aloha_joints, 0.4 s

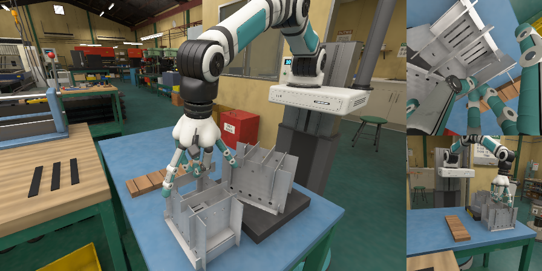R joints -10 59 58 -7 66 106, 750 98 172, -1 -11 -99, -6 -99 11, 0, tips 0 -6 146, 89 -29 145, 6 6 148, -6 7 147, -100 -33 140. Torso joints 799. Base. Camera 979 422 427, -57 -73 -38, -79 62 0
[-0.177, 1.023, 1.005, -0.115, 1.148, 1.857, 0.00, 0.000, -0.006, 0.146, 0.089, -0.029, 0.145, 0.006, 0.006, 0.148, -0.006, 0.007, 0.147, -0.100, -0.033, 0.140, 0.799, 0.000, 0.000, 0.000]

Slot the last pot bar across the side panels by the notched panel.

[-0.181, 1.005, 1.047, -0.126, 1.100, 1.884, 0.00, 0.000, 0.005, 0.139, 0.090, -0.029, 0.145, -0.002, -0.004, 0.141, 0.005, -0.003, 0.139, -0.100, -0.033, 0.140, 0.799, 0.000, 0.000, 0.000]
